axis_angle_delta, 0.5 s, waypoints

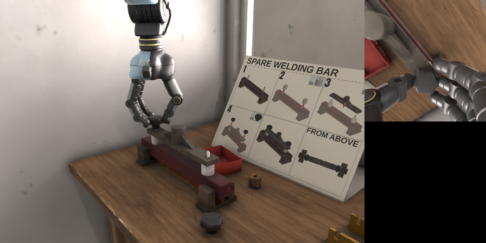R 789 -396 143, 1 0 -100, 20 98 0, 34, tips 0 -29 176, 30 20 176, 0 29 178, -30 20 177. Camera -69 -401 426, 94 -7 -33, -9 -100 -3

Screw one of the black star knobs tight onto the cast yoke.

position: -0.1 0.2 0.0; rotation: 0.00 0.01 -1.00 55.7; gripper: 1.9; thumb: 0.0 1.0 -0.3; index: 0.0 0.0 0.0; middle: 0.0 -0.9 -0.2; ring: 0.0 0.0 0.0
